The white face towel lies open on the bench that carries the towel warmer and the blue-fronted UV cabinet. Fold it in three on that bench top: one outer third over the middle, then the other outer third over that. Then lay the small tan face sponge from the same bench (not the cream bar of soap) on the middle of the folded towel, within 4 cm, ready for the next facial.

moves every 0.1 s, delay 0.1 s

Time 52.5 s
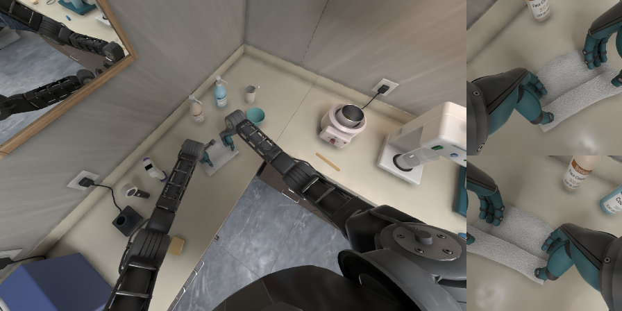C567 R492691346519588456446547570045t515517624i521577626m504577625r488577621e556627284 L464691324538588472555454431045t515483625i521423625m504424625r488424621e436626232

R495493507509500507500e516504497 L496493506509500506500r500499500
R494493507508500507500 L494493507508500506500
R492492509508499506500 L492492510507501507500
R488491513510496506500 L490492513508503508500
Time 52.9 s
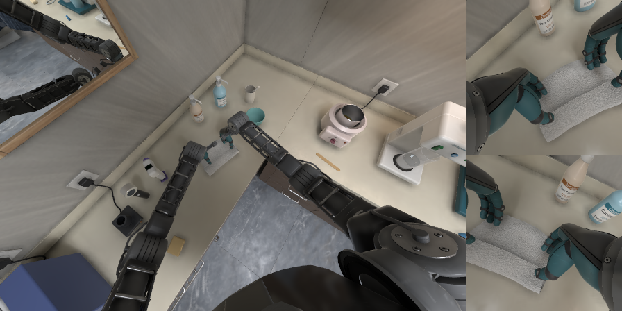C567 R489688350509595469441531575045t515517624i521577626m504577625r488578621e562629283 L462688327528595484559470425045t515483625i521423626m504423625r488423621e434627230

R485492514511492506500 L489492516508506509500
R485495513511490504500 L488495515506508509500
R486498511509489502500 L489497514505509509500
R488499509507490501500 L491499512503509507500
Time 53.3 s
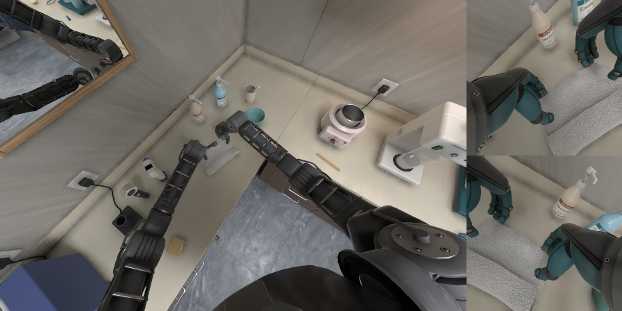C567 R483685356505599484431515571045t515517624i521577626m504577625r488578621e562628283 L457686334515599491555485418045t515483625i521423626m504423625r488423621e432626231

R490499507506492501500 L492501509502508506500
R493500505505494501500 L494500508502506505500
R494500504503495501500 L496500505501504503500
hold
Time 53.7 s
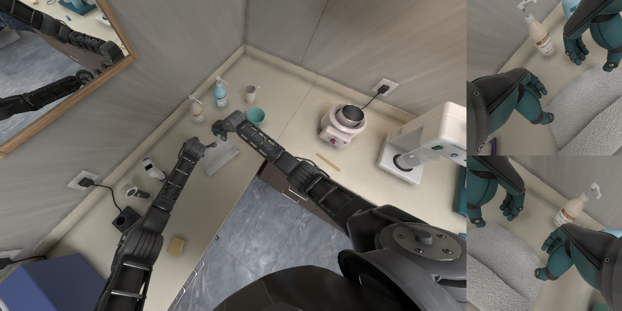C567 R479685359505600493423509564045t515517624i521577626m504577625r488578621e560627285 L453686338506600494547492412045t515483625i521423626m504423625r488423621e431624233

R499500501501499500500
L500500500
hold
hold
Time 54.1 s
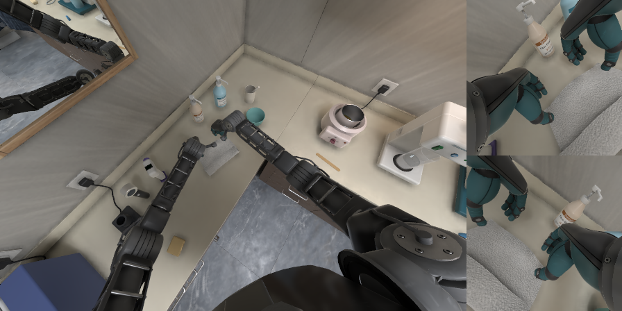C567 R478685359505600494422508562045t515517624i521577626m504577625r488578621e559626285 L453686338506600493546492412045t515483625i521423626m504423625r488423621e431623234

hold
hold
L500500501
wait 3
R500501500 L500502500
R499507501 L500507501501500501500
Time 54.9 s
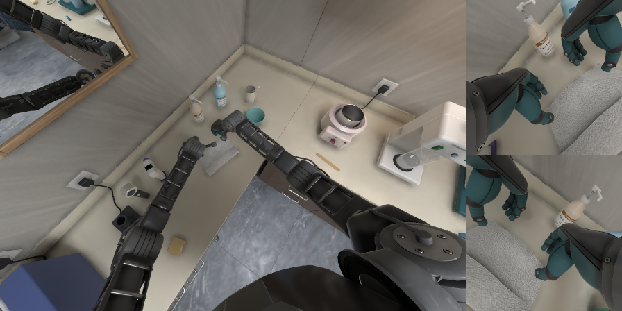C567 R478685359505600494422508562045t515517624i521577626m504577625r488578621e559626285 L453686338506600493546492412045t515483625i521423626m504423625r488423621e431623234

R499513502 L500513501
R499517502 L501517501
R499516502 L501517501
R500514502 L500515501
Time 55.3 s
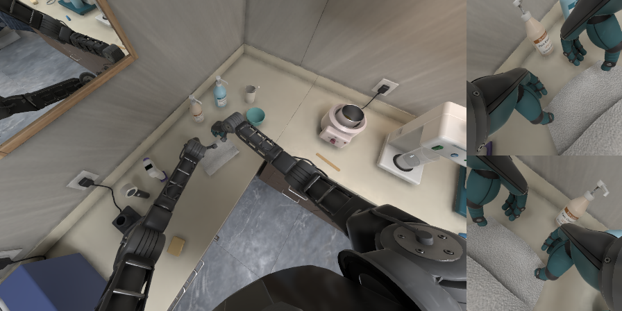C567 R478690360506600494422508562045t515517624i521577626m504577625r488578621e557626285 L453690339505600494546493412045t515483625i521423626m504423625r488423621e433624234

R500512501 L500512501
R500509500500500501500 L500509500
R500507499 L500507500
R500506500 L500506499
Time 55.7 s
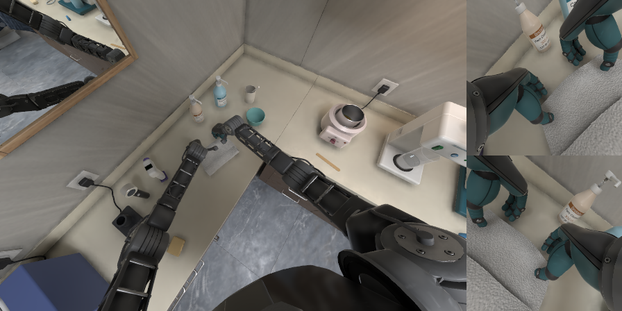C567 R478695360505600494422508562045t515517624i521577626m504577625r488578621e555626285 L453696339505600494546493411045t515483625i521423626m504423625r488423621e435624235

R500505500 L500505499
hold
L501505498
Lt501499500i500498500
Ri501503500
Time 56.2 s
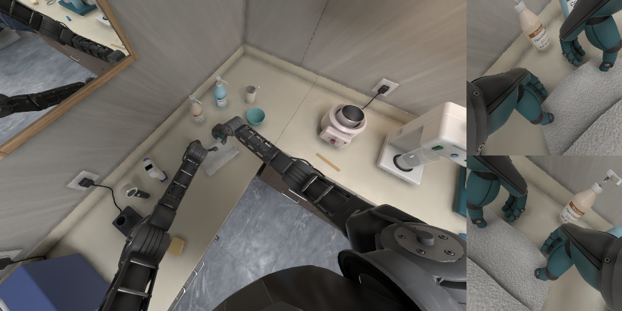C567 R478696360504600494422507562044t515517624i521575625m504576625r488578621e555626285 L453697339504600495546493411045t514484625i521425625m504424625r488423621e436624235

Rt500509500i500493500m500493500r500492500 Lt501491500i500507501m500507501r500508500
R503504498t500512500i500489500m500489500r500488500 Lt501487500i500511501m500511501r500512500
R503503497t500512500i500489500m500489500r500488500 L501505496t500487500i500512500m500512500r500512500
R505503495t500505500i500495500m500496500r500495500 L503505493t500489499i500509499m500506499r500505500
R506503495501500500500t501504499i500498499r500495500 L503505491500500501500t500495500i500507499m500505500r500505500
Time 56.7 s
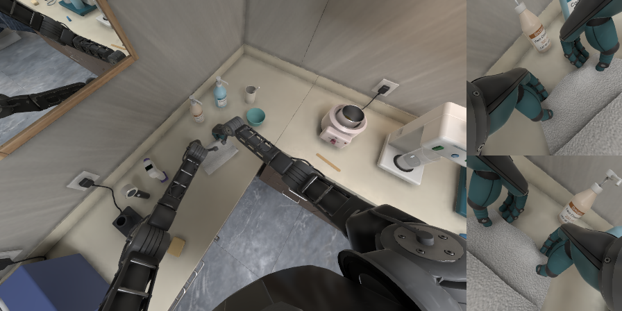C567 R478696360504600494422507562026t515526624i521566625m504567625r488567622e555626285 L453696340505600495546494411027t515474625i521431626m504433626r488433621e436624235

R506502495503500503500t501508498i500496499m500498500r500495500 L502504492504500503500t500500499i500503500m500501500r500506500
R507501494506500508500t501510497i500494498m500496499 L502502492509500505500t500497499i500505499m500502500r500507500
R508499493511500514500i500495499 L503502489516500508500t500492498i500508498m500503499r500506500
R509498493515500519500i500496499 L504501488522500511500t500490498i500508498m500504499
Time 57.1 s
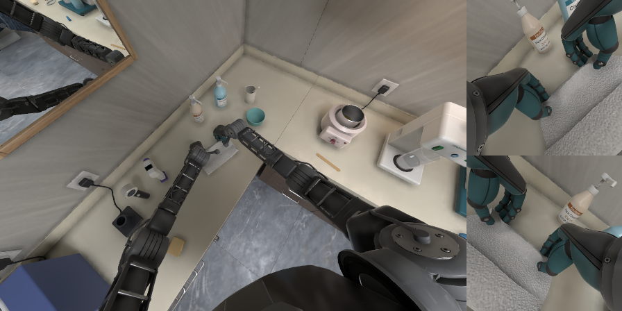C567 R479696359499600499422500563015t516533623i521562624m504565625r488561622e560629281 L454696338501600501546501411017t516468624i521437626m504437625r488440622e435626231

R509499492517500521500t500503500m500499500r500499500 L505501488524500512500
R508499494515500519500m500499500 L505500491521500511500i500503499m500503499r500501500e500511480
R505498497t500502500i500498500m500498500r500498500 Lt500499500r500502500
R501498501500500500500t500502500m500498500 L499499500500500500500t500502501i500501500
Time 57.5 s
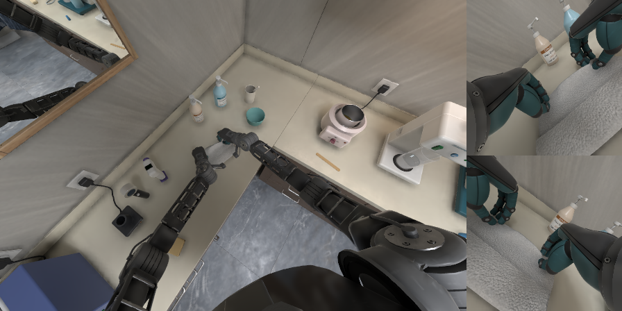C567 R481695357472594519427466559007t516539622i521559624m504562624r488560622e573635272 L455696335486594531543534417004t516460622i521443624m504440625r488443622e433633221

R495499504492500490500i500497500m500498500r500498500 L496499505488500494500t500503501m500501500
R494500505487500484500t500503500m500498500r500498500 L495500508481500491500t500504501i500500501r500501500
R494500506485500482500t500503499i500497499 L496501509479500490500
R496501505487500484500t500502500i500498500m500498500r500498500 L497501506483500491500t500503501i500499500r500501500
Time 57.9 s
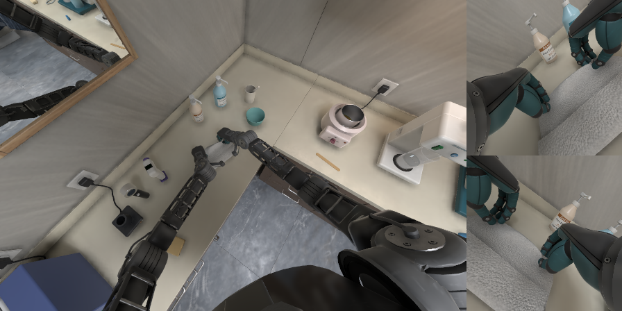C567 R481695357482598512424479561005t516539622i521558624m504560624r488558622e569634274 L455696336491598520545521413005t516462623i521444625m504441625r488445622e433631224

R497501502493500491500t499500500i500499500m500499500r500498500 L499501503490500494500i500499500
Rt499498500 Lt500502501
R501501498500500499500t499498500
Rt499498501i500500501r500499500 Lm500500501
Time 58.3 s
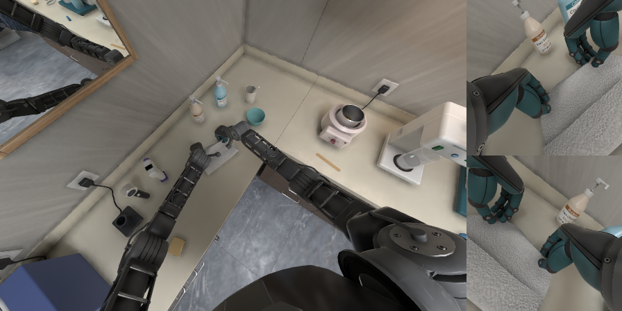C567 R480695358496600500422497562005t516538623i521558624m504559624r488555622e562630280 L454696337500600503546503411007t516464623i521443625m504441625r488446622e434627229

Rt500498501i500501501
Rt500498501m500500501
Lr500501500
R500501499r500499500
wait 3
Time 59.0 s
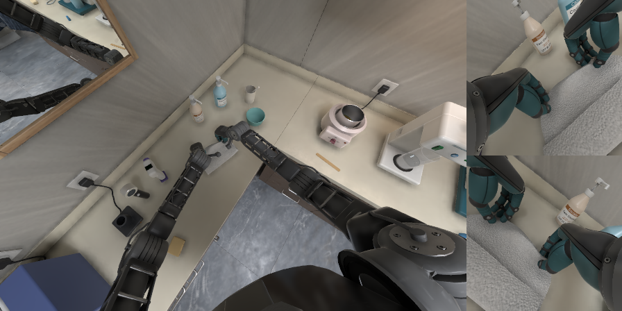C567 R480695358497600500422497562008t515536624i521558625m504559625r488554622e562630280 L454696337500600503546503411007t516464624i521443625m504441625r488447621e434627229

Rt500504499i500497499m500498499 Lt500497499i500503499m500501499
Rt501508498i500495499m500497499 Lt500492498i500505499m500503499
Rt501510497i499494498 Lt501491497i500506498
Rm500497499 Li500504499
Rt501508498r500499500 Lt501495498i500503499m501502499r500501500
Ri500495498
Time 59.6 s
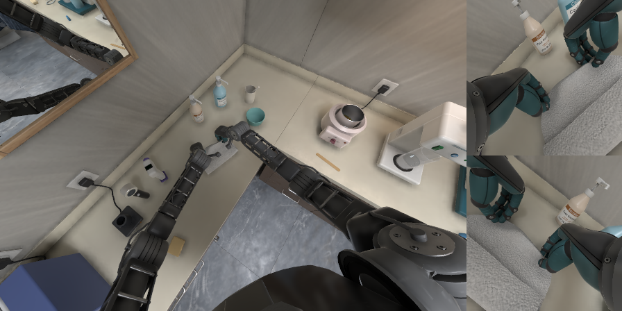C567 R480695358497600500422497562003t515539623i521556625m504557625r488554622e562630280 L454696337500600503546503411000t516458622i521447624m504444624r488447621e434627229

Lt500497499
Ri500494498
R501499499t501508497m500497499r500499500 L501499499
R501497498 L501497498
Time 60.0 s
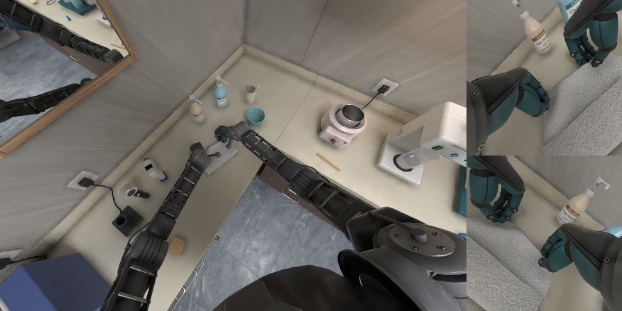C567 R480695358497600500422497562003t515540623i521557625m504557625r488553622e562630280 L454696337500600503546503411000t515458622i521447624m505445624r488448621e434627229

R503495497 L502495497
R503493497 L503493497
R503494498 L503494497t500503503i500501502m499502502r500505500
R501497499
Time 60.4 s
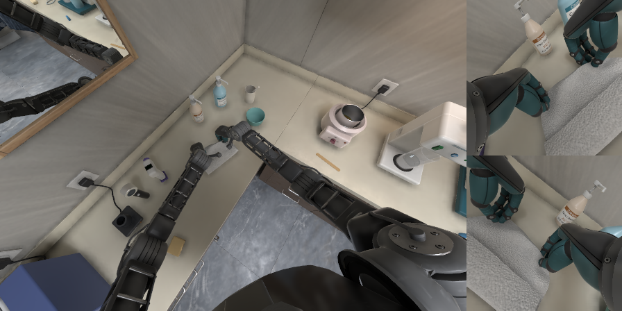C567 R481693357497600500422497562003t515540623i521557625m504557625r488552622e564631279 L455694335500600503546503411000t515458622i521447624m505445624r488448621e433628228

Lt500501502i500503500m500503501r500501500
Lt500497500i500503499m500503500r500498500
R500500500 Lt500496499i500504499r500497500
Rt501506498i500496498m501499499r499502500 Lt500498499i500502500m500499500r500496500
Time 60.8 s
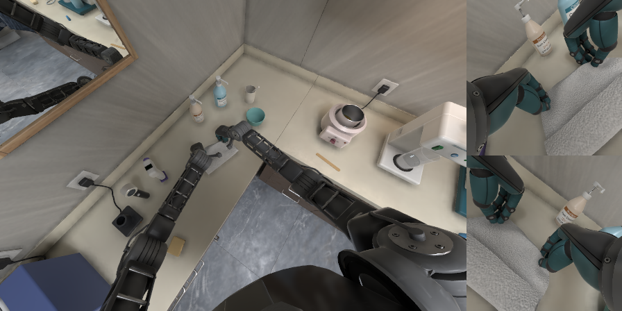C567 R482693357497600500422497562003t515540623i521557625m504557625r488552622e565631279 L455694335500600503546503411000t515460624i521448626m504448625r488450622e433628228

Rt500495500i500505500m500507500r499510501 Lt500509500i500492501m500489501r499488501
Rt500481502i500517501m500515501r499521501 L500499500t500521501i501481501m500477501r499477501
R499499500t500476501i500520500m500515500r500524500 L499499500t500524500i500474499m500476500r500475500
R499498501499500499500i500516500m500515500 L499498501499500500500r501483499
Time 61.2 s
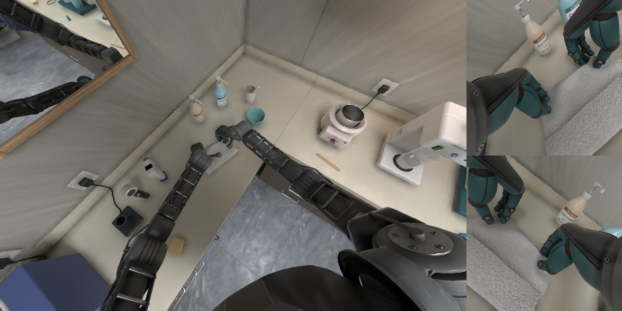C567 R482693357497600500422497562014t515534623i521562625m504564625r487562622e565631279 L455694335500600503546503411012t515467625i521442628m504438626r487438622e433628228

R498497502 L498497502498500499500i499488498
R497496504499500498500 L498496503
R496495504499500498500 L497495503498500499500m500499500
R496494503498500498500 L497494504497500498500
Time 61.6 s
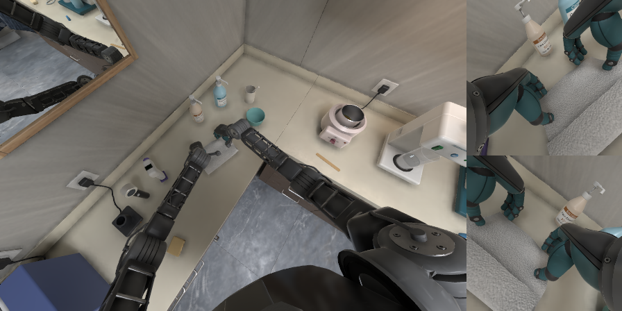C567 R481691358499600499422500562048t515516624i521578625m504578625r487579622e563630280 L455692336501600501546501411048t515484624i521422625m504422625r488421622e433627229

R497494504498500498500 L497494505497500498500
R497494505498500497500 L497494504497500499500
R497495504498500497500 L497494504497500499500
R496495503498500498500 L497495503498500499500
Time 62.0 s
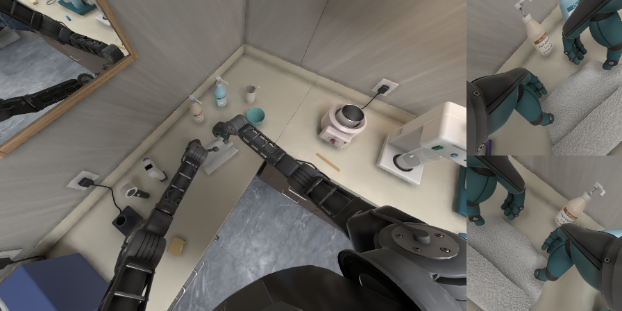C567 R479689359503600496422505562048t515515624i521578625m504579625r487579622e560628283 L453690337503600497546496411048t515485624i521422625m504422626r488421622e433626231

R497497502 L498496503498500499500
R498497502499500499500 L498497502499500499500
hold
R500499501
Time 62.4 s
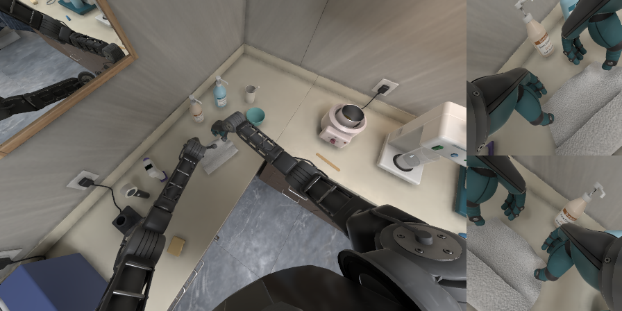C567 R478687360504600494422507562048t515515624i521578625m504579625r487579622e558627285 L453688338505600495546493411048t515485624i521422625m504422626r488421622e433624233

hold
hold
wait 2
R500501500
R500505500 L499504501499500500500
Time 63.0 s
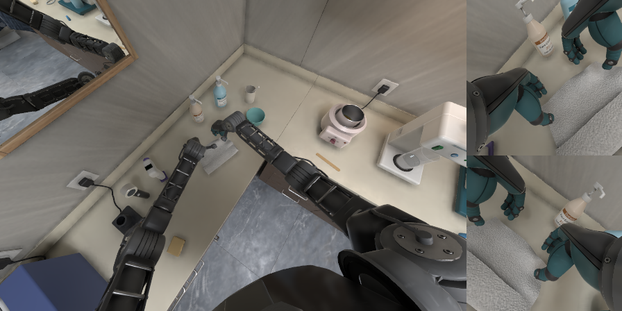C567 R478687360504600494422507562048t515515624i521578625m504579625r487579622e558626285 L453688338505600495546493411048t515485624i521422625m504422626r488421622e433624233

R499509500 L499509502
R499512500 L499512502
R499513501 L499514502
R499512500 L499513501
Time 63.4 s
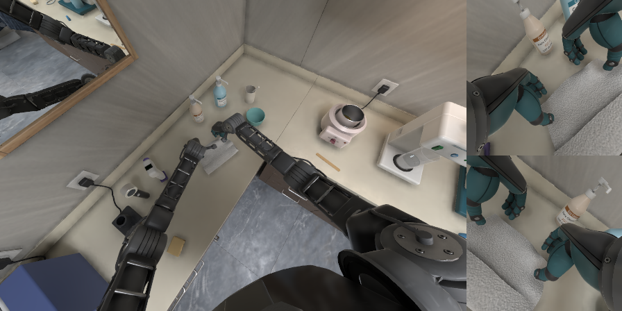C567 R478691360505600494422507562048t515515624i521578625m504579625r487579622e557626285 L452692339505600494546492412048t515485624i521422625m504422626r488421622e434624234

R499510500 L499511501
R500508500 L499509500
R501507500 L500507500
R501506500 L501506500
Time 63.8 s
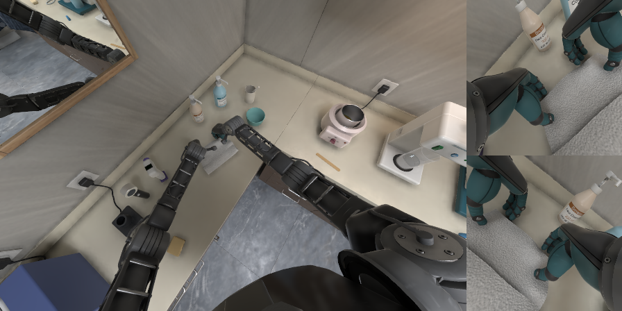C567 R478695360505600494422507562048t515515624i521578625m504579625r487579622e555626285 L452696339505600494546492411048t515485624i521422625m504422625r488421622e436624235

R501506499 L501507499
hold
Ri500502501m500502501 Lm500497501
Li501497501m500496501
Rt500500501i500503501m500503501 Lt501500501
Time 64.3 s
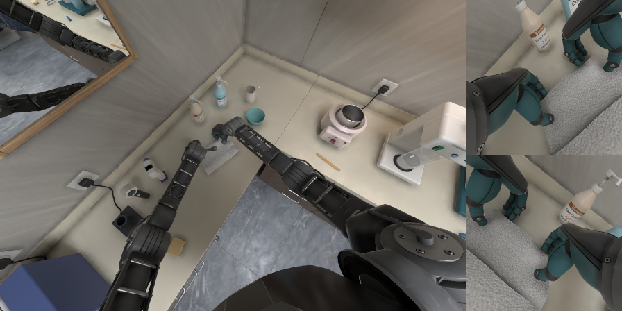C567 R478696361503600495422506562047t515515624i521576625m504577625r487579622e555626284 L452697340504600495546494411046t514485624i520424625m504424625r488421622e437624235

Rt500505501i500497501m500497501r500495500 Lt501495501i501503501m500502501r500505500
Ri500496500m500496500 L502506496i501504500m500504500
R503506497499501498500t500506500i500495500m500495500r500495500 L502506495498501499500t501494499i501505500m500504500r500505500
R505506496t500506500i500494500m500495500r500494500 L503506494t500494499i500506500m500505500r500505500
R506506494498500498500t500506499m500495500r500495500 L503506493497500499500t500494499i500505500m500504500r500505500
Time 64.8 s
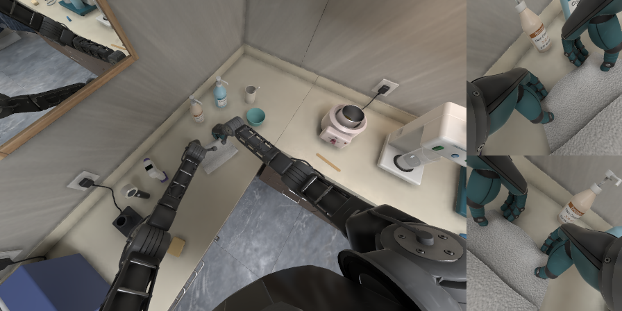C567 R477696361504600495422506563040t515519625i521574626m504573625r487573622e555626284 L452697340505600495545493411040t515481625i521426625m504427625r488427622e436624235

R507506494498500497500t500506499m500495500r500494500 L503506492t500496500i500506500m500504500r500505500
R507506494498500497500t500505499i500492499m500495500r500494500 L504506491497500499500t500497500i500507499m500505500r500505500
R507506493498500497500t500504500m500495500r500494500 L503506491497500499500t500497500r500505500
R507507493498500497500i500493499m500495500r500494500 L503507492496500499500t500497500i500507499m500504500r500505500
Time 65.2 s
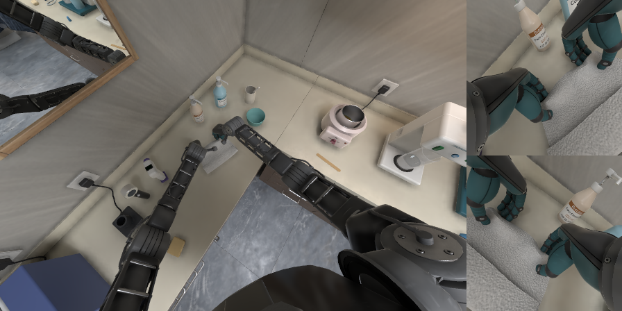C567 R478696360505600493423508563028t515526624i521570626m504567625r487566622e555626284 L453696339506600493546491411030t515476624i521429626m504433625r488433622e436624234

R506506494497500496500t500503500i500494500m500495500r500494500 L503506492496500498500t500497500i500505500m500505500r500505500
R507506494497500496500t500503500m500495500r500494500 L503506492495500498500t500497500r500505500
R507507494497500496500t500504500i500495500m500495500r500494500 L503507491495500498500t500496500i500504500m500505500r500505500
R507507494496500495500i500494500m500495500r500494500 L503507492494500498500i500505500m500505500r500505500
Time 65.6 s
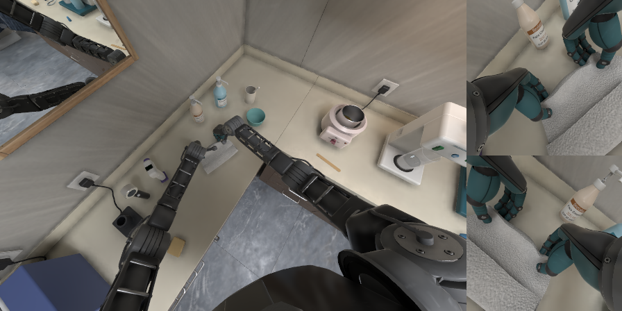C567 R480696359508599491423512563019t515529624i521564626m504560625r487559622e555626284 L453696338508599490545487412023t515472624i521431626m504438625r488439622e436624234

R507507493496500494500t499504500i500494500m500495500r500494500 L503507491493500498500t500496500i500506500m500505500r500505500
R507507493496500495500t499504500i500494500m500495500r500494500 L503507491493500498500t500496500i500506500m500505500r500505500
R506507493497500496500t500504500i500494500m500495500r500494500 L503508491t500496500i500506500m500505500r500505500
R505507494t500504500i500494500m500495500r501495499 L502507492497500499500t500496500i500506500m500505500r500505500
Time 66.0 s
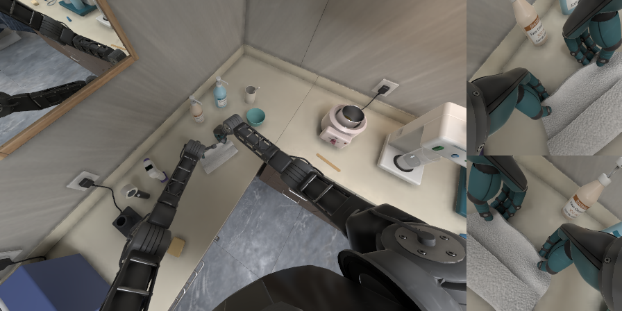C567 R481696358513598487424518562009t515533624i521558626m504555626r487552622e554625286 L454696337510598484545481413014t515468624i521436626m504443625r488445622e437623236

Rt500505500i500494500m500494500 Lt500496500i500506500m500505500r500505500
Rt500505500i500493499m500494499 Lt500496500i500505500m500505500r500505500
Rt500507500i500492498m500494499r500499500 Lt500495500i500505500m500506500r500504500
Rt500507498i499494498m500496498 Lt500494500i500506500m500506499
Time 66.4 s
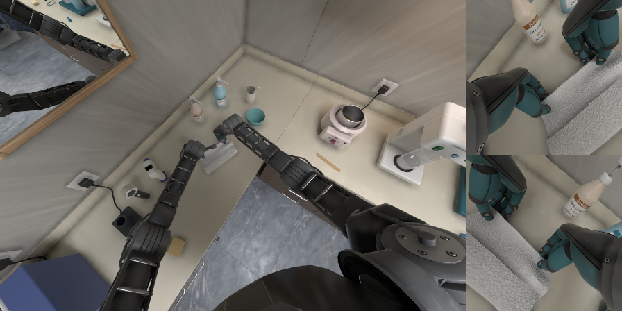C567 R481696358514598487424519562004t515534625i522554627m504551627r488547621e553625286 L454696336511598483545480413005t515465625i521443626m504448626r488451622e437623236

Rt501514496i498491497m501494497 Lt501495500i500506500
R504507495t502520493i498488495m501492496 Lt501498499i500507499m501503499
Rt502521493i499487495 Lt501493498i499504498m501504498
Lt501487496i499507497m501506497
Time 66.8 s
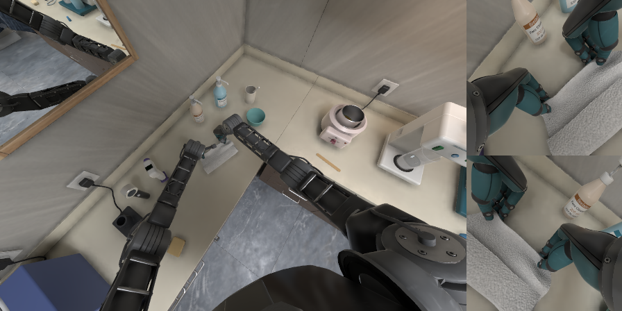C567 R481696358514598486424520562002t515534626i521552626m504550626r488547621e553625286 L454696336511598483545480413003t515466626i522447626m504450627r488453622e437623236

Lt502481495i499509497m501507497
L501506495t502479493i499511496m501507496
hold
hold
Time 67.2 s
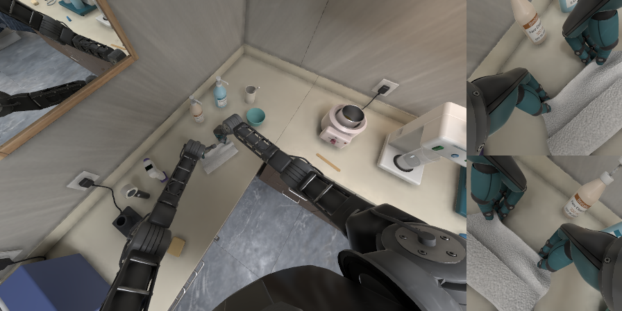C567 R481696358514598486424520562002t515534626i523551626m503550627r488547621e553625286 L454697336511598483545479413000t514464625i521448626m504450627r488453622e437623236

hold
R504501493503499504500t501519494i498490496 L503500494505500503500t502482494i499510496
R504495490506499508500t501517495i498491497m501493497 L506494493511500506500t502485495i499508497m500507497
R504490488509499512500t501515496i498492497m501494497 L509489492514501507500t501486496i499507497m500506497
R503485492511500514500t501513496i498492497 L508486494515501508500t501488497i499507498
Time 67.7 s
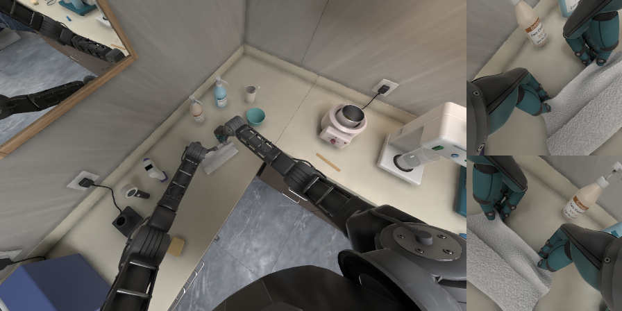C567 R482695356509599490423513562002t515534626i523552626m503550627r488547621e558628283 L455695335507599490546488412001t515464625i521447626m504450627r488453622e435625233

R506486493511500514500t500512497i498493498 L506486493516500508500t501489497i499506498m500506497
R507489490511500514500 L507489490516500508500
R508491490511500514500t501511497 L508491490516500508500t501490497
R509492490511500514500t501510497m501495498 L509492490516500508500
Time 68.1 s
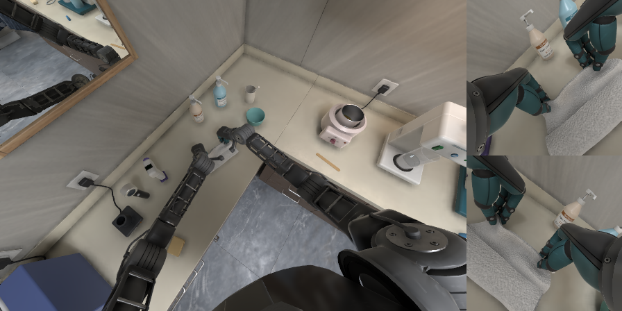C567 R483689353489599506423488562002t515534626i521552626m504550627r488547621e571634274 L457690333495599512545513412001t514465626i521448626m503450627r488453622e432631223

R510494490511500514500i500494498 L509494489516500508500m501505498e498508482
R510496488511499514500 L509497487516500508500
R510497487511499514500 L509498487516500508500t501490498i500504499
R511498488511500514500 L510499487515500508500
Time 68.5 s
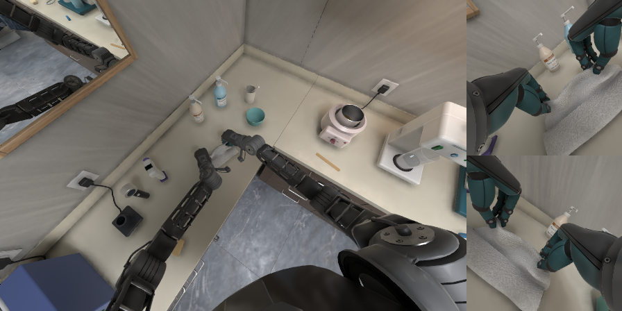C567 R486686349470593522427463558002t515534626i521552626m504551627r488547621e583637264 L461687329484592535542538418001t514465625i521448626m503450627r488453622e432635215

R510500488510500513500 L509500487514500507500
R509500490509500511500 L508500489513500507500
R506500494506500507500t500510498 L505500494508500504500
hold
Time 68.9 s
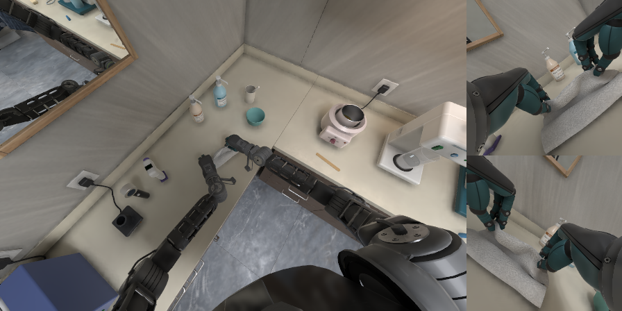C567 R490685345454582535436442551002t515534625i521552626m504551628r488547621e594634262 L464686324475581553537558428001t514464626i521447626m503449628r488453622e433637209

hold
hold
hold
hold
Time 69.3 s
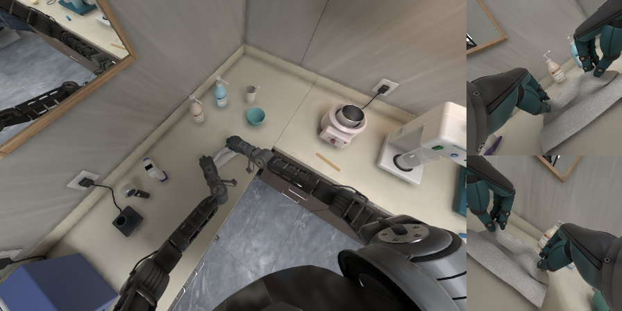C567 R490685345452580536438439549002t515534626i521551626m504551628r488547621e596633263 L465686324474580555536561429001t514464626i521447626m503449628r488453622e434638209

R503498496501500502500 L503500497502499501500t501490497i499506498
R506496492502500503500 L506499494504499502500
R509497489503500503500 L508501492504500502500
R508499489503500503500t501511497 L507502493504500502500
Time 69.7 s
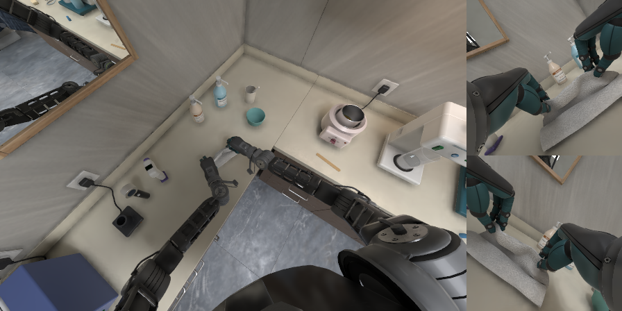C567 R491684343450578537439437549002t515534626i521551626m504551628r488547621e598633262 L466685323473578557536563431001t514464626i521447627m503449628r488453622e435638208

R507502490502500503500 L505503494
R508504491 L506504494502500501500
R508506491501500501500 L505505494
R506506492 L504505495
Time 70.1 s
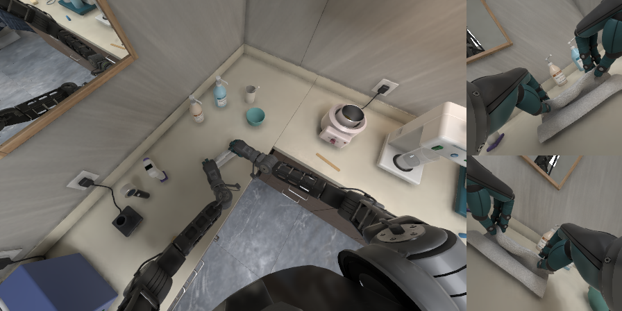C567 R494684339447575540441434547002t515534626i521551626m504551628r488547621e602632260 L468686321471575560535566433001t514464625i521447627m503449628r488453622e436639207

R504503495m500494497 L503503497
hold
R500500500 L500500500
hold
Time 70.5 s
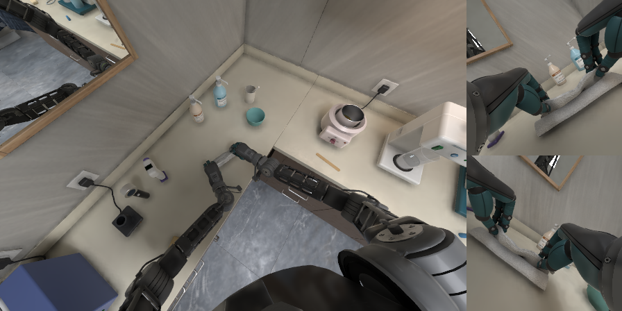C567 R496686337447575540442433546002t515534626i521551626m504551627r488547621e604631259 L470688319471574560534567434001t514464625i521447627m503449628r488453622e437639206

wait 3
R500504501 L499504501
R499509502 L499507502e501499505
R498510504 L498508503e501498506
R496508505 L496506505499500500500e501499505
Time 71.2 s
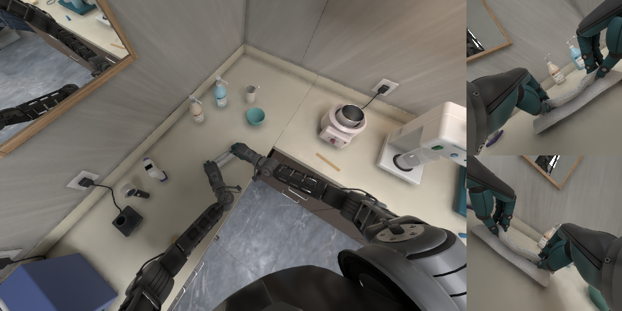C567 R496688337447575540442433547002t515534626i521551626m504551627r488547621e603631260 L469689320471574560534567434001t514464625i521447627m503449628r488453622e437639207

R494506506499500500500 L494504506e500499504
R493503508498500499500 L494502507498500499500e499499505
R493501509498500498500 L494501507
R494501508 L494501506499500499500
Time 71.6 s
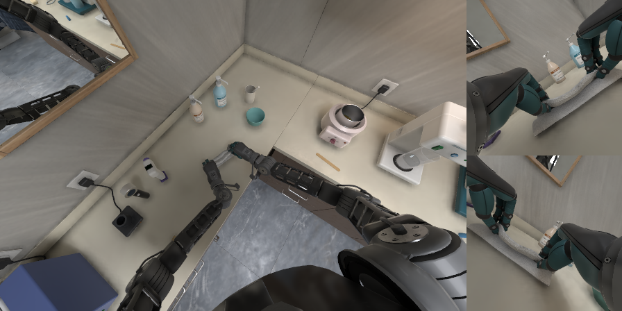C567 R494690340447576539441435548002t515534626i521551626m504551627r488547621e600631263 L467691322471576559535565433001t514464626i521447626m503449628r488453622e437638209

R497501504 L497501503
hold
L500500500
hold
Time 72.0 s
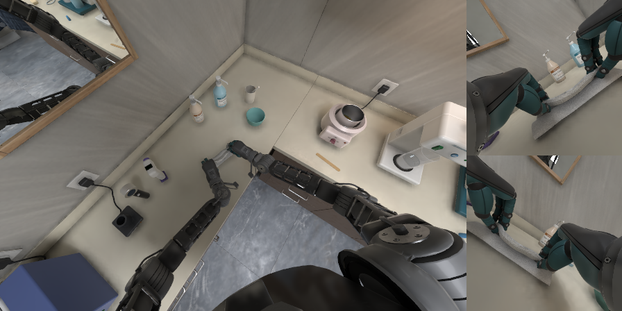C567 R492690342448576539441435548002t515534626i521551626m504550627r488547621e598632265 L466691323472576558535565432001t514464626i521447626m503449628r488453622e437638210

hold
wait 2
R499500501497501495500t501509498i499497499m500497498r499502501 L500500500495499498500t501492498i500504499m501503498r499498500
R497499501494501491500t500500499i500508502m500507499r499512501 L500499501490499495500t501501499i501494500m500493499r499492500
R497499500491500489500t500491499i500516501m500514499r499521501 L499498501487500494500t501510499i500485499m500486499r499481502
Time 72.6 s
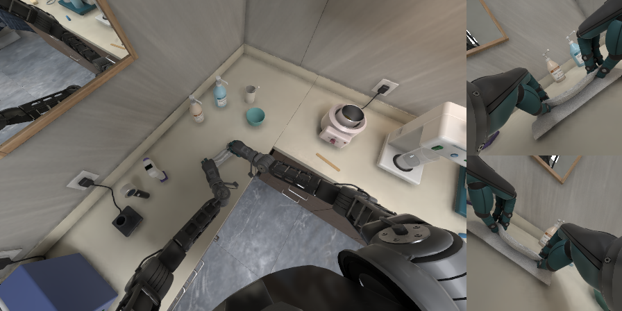C567 R492690342450578538439438549002t515534626i521551626m503551627r488547622e597633263 L466691323472578556536563431002t514464626i521447627m504449628r488453622e437638210

R498499501490500488500t501488499i500520500m501517499r500521500 L499498501486500493500t500514499i500483500m500483499r500480500
R499499502490500487500i500516498m501513499r501514499 L500498502486500493500i500484499m500487499r501486500
R499499501491500488500i500508498m500509499r501507499 L500498502487500493500i500492499m500491499r501491499
R499499501492500490500 L499499502489500494500
